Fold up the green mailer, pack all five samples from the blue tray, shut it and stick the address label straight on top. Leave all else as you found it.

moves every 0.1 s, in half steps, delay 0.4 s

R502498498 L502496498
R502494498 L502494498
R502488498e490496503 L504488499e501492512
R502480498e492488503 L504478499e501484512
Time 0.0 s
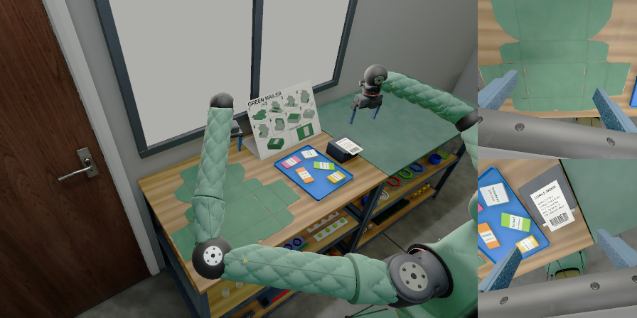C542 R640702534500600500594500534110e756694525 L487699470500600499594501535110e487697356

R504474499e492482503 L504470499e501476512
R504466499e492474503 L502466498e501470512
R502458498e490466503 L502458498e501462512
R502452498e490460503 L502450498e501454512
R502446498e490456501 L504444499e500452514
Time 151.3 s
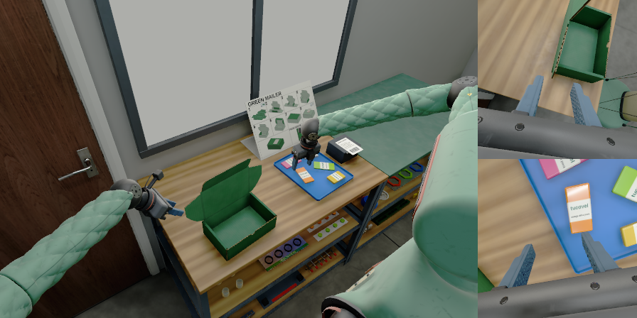C542 R572736494495599510591501542068e687629464 L450708409550577540565497424040e399635265

hold
hold
hold
hold
L500500498
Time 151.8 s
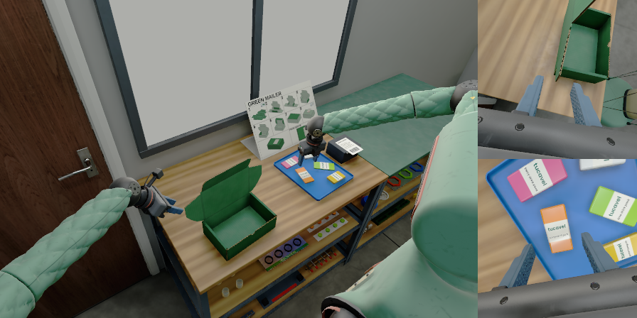C542 R579740503496599510592500539068e691632463 L450708410551577539563498423040e398636267

hold
hold
R500534496
R500570496
R501574494e472546515
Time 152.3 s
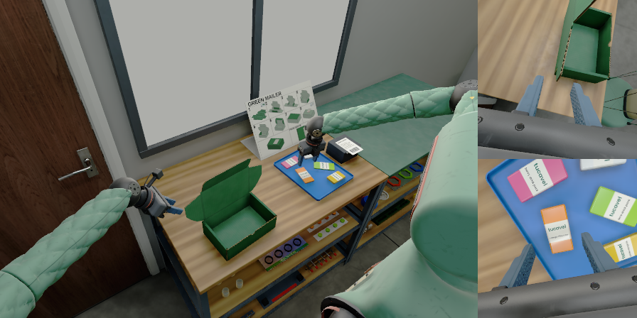C542 R579740504496599510592500539068e691632463 L450709410551577539563498423040e398637267

R500558496
R501540494
R501520494 L500498496
R500512496
R498512498
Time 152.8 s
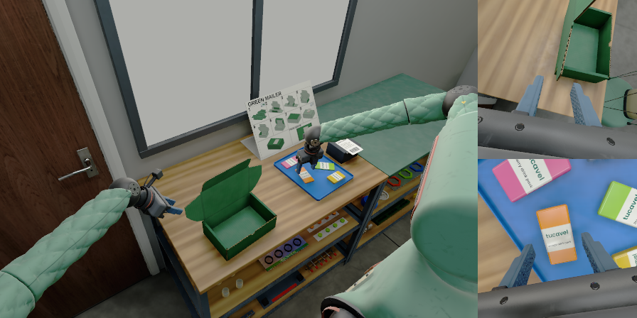C542 R579754503496599509592500539068e688637465 L450709410551577539563498423040e398637267

hold
R500500498
hold
hold
hold
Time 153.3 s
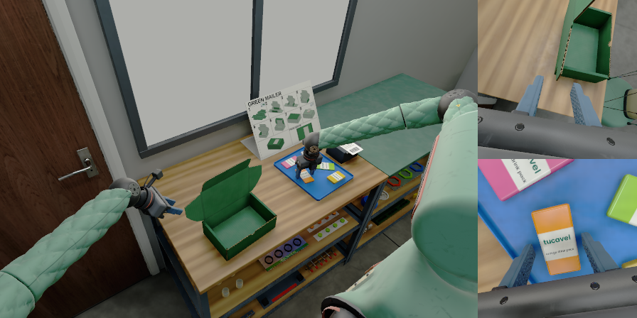C542 R579760502496599510592500539068e686641465 L450709410551577539563498423040e398636267

hold
hold
R502496498
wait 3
R500496498500500500460
R500496498500500500460
R500496498500500500460
R500498498500500500460
R500498498500500500490
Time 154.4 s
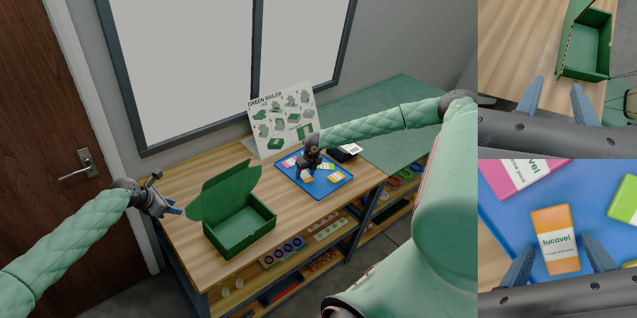C542 R579760502496599510592500539068e686641465 L450709410551577539563498423040e398636267

R500498496500500500490
R500498496500500500490
hold
R500480498
R500450498
R493420491
R484400480500498500500
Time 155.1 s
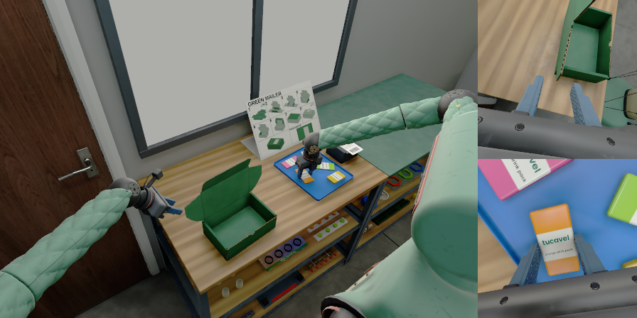C542 R579760502496599510592500539049e686641465 L450709410551577539563498423040e398636267

R484416482e496474501
R491458491500498500500
hold
hold
R502498498
